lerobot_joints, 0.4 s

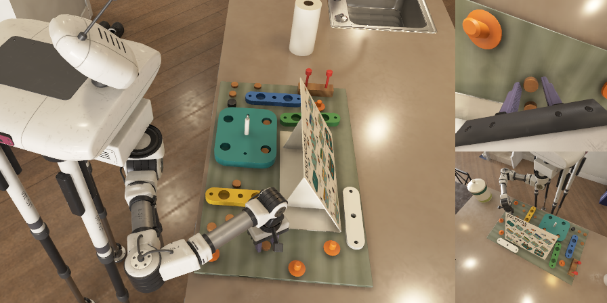R joints 68 94 -83 121 -83 94 -81, 648 -52 27, 0 0 -100, -71 -70 0, 42. Torso joints 629. Base. Camera 742 -720 1226, -20 62 -76, 95 32 1
{"j1.pos": 68.2, "j2.pos": 94.3, "j3.pos": -82.7, "j4.pos": 121.1, "j5.pos": -82.6, "j6.pos": 93.9, "j7.pos": -80.9, "grip.pos": 38, "t1.pos": 629.0, "forward.pos": 0.0, "left.pos": 0.0, "turn_left.pos": 0.0}

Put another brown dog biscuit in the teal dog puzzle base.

{"j1.pos": 68.2, "j2.pos": 94.2, "j3.pos": -82.7, "j4.pos": 121.1, "j5.pos": -82.6, "j6.pos": 93.9, "j7.pos": -80.9, "grip.pos": 34, "t1.pos": 629.0, "forward.pos": 0.0, "left.pos": 0.0, "turn_left.pos": 0.0}
